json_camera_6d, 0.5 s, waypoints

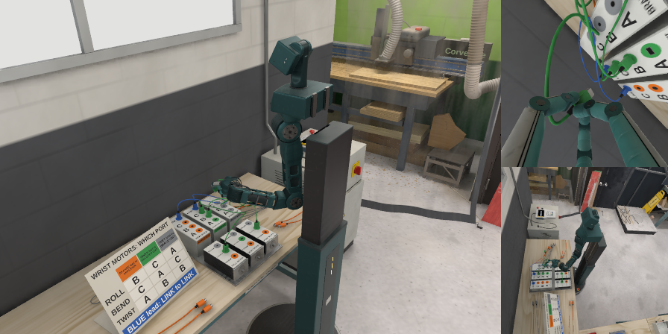R -157 106 1856, -58 15 80, -60 59 -54, 15, tips 0 -18 153, -9 -5 138, -17 10 153. Base. Camera 1252, -2 -88 -48
{"arm": {"position": [-0.157, 0.106, 1.856], "rotation": [0.554, 0.792, 0.256, -0.596, 0.592, -0.542], "gripper": 0.015, "thumb": [0.000, -0.018, 0.153], "index": [-0.009, -0.005, 0.138], "middle": [-0.017, 0.010, 0.153]}, "base": [0.000, 0.000, 0.000]}

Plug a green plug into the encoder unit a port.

{"arm": {"position": [-0.167, 0.146, 1.831], "rotation": [0.694, 0.630, 0.348, -0.410, 0.743, -0.528], "gripper": 0.000, "thumb": [0.000, 0.006, 0.139], "index": [-0.008, -0.005, 0.137], "middle": [0.014, -0.008, 0.132]}, "base": [0.000, 0.000, 0.000]}
